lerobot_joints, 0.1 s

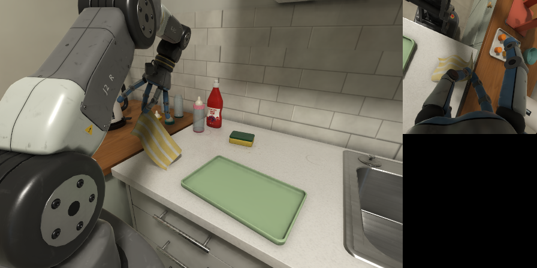R joints -21 43 57 20 100 -47, 371 222 197, -45 19 -87, 37 93 1, 0, tips 0 -6 124, 77 0 121, 0 6 124, -81 0 120. Torso joints 278. Camera -10 -222 384, 76 49 -43, 55 -84 2
{"j1.pos": -21.4, "j2.pos": 43.2, "j3.pos": 57.3, "j4.pos": 20.2, "j5.pos": 100.4, "j6.pos": -47.2, "grip.pos": 0, "thumb_x.pos": 0.0, "thumb_y.pos": -5.9, "thumb_z.pos": 123.9, "index_x.pos": 76.8, "index_y.pos": 0.0, "index_z.pos": 121.3, "middle_x.pos": 0.0, "middle_y.pos": 5.6, "middle_z.pos": 123.6, "ring_x.pos": -80.5, "ring_y.pos": 0.0, "ring_z.pos": 120.3, "t1.pos": 277.7}

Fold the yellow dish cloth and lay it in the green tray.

{"j1.pos": -19.7, "j2.pos": 41.5, "j3.pos": 58.5, "j4.pos": 25.1, "j5.pos": 102.5, "j6.pos": -42.7, "grip.pos": 0, "thumb_x.pos": 0.0, "thumb_y.pos": 13.7, "thumb_z.pos": 110.5, "index_x.pos": 75.4, "index_y.pos": 0.0, "index_z.pos": 122.0, "middle_x.pos": 0.0, "middle_y.pos": -20.6, "middle_z.pos": 104.1, "ring_x.pos": -85.4, "ring_y.pos": 0.0, "ring_z.pos": 116.8, "t1.pos": 277.7}
